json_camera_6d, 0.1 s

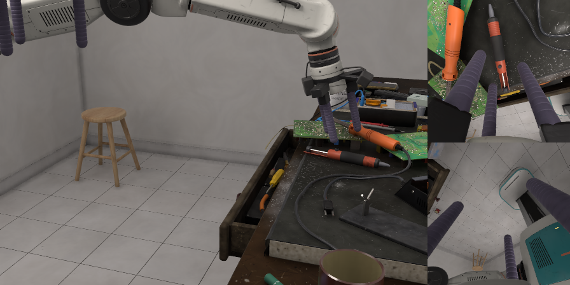R -269 -154 750, 0 94 33, -32 31 -90, 116. L 279 -26 1097, 27 92 29, -52 39 -76, 62. Camera 1347, 0 -94 -33
{"right": {"position": [-0.269, -0.154, 0.750], "rotation": [0.949, 0.108, -0.297, -0.316, 0.314, -0.895], "gripper": 0.116}, "left": {"position": [0.279, -0.026, 1.097], "rotation": [0.812, -0.055, -0.581, -0.517, 0.394, -0.760], "gripper": 0.062}}

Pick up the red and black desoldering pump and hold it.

{"right": {"position": [-0.268, -0.153, 0.750], "rotation": [0.949, 0.108, -0.297, -0.316, 0.315, -0.895], "gripper": 0.116}, "left": {"position": [0.280, 0.004, 1.104], "rotation": [0.812, -0.056, -0.581, -0.517, 0.395, -0.760], "gripper": 0.053}}
